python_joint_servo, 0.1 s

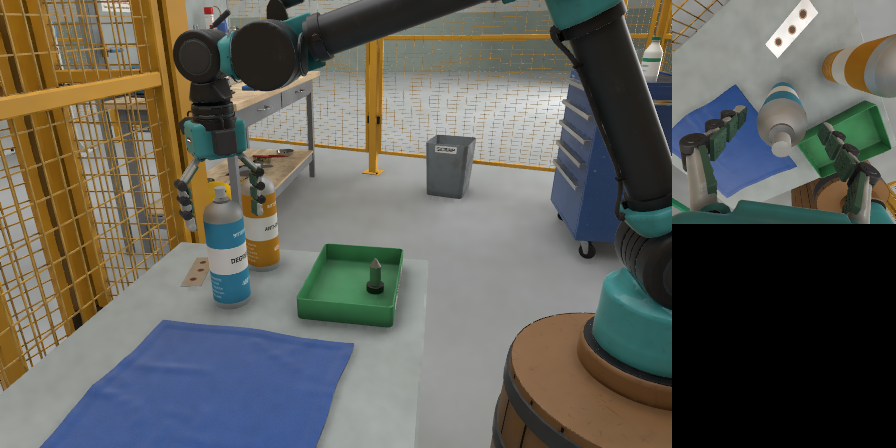R joints -46 28 107 0 90 46, 684 457 959, 0 0 -100, 0 -100 0, 102. Camera -43 709 1252, 78 -50 -38, -55 -83 -2
arm.servo_j([-0.809, 0.489, 1.873, 0.000, 1.573, 0.809])
arm.gripper.move(0.102)

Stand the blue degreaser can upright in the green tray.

arm.servo_j([-0.810, 0.508, 1.917, -0.001, 1.576, 0.812])
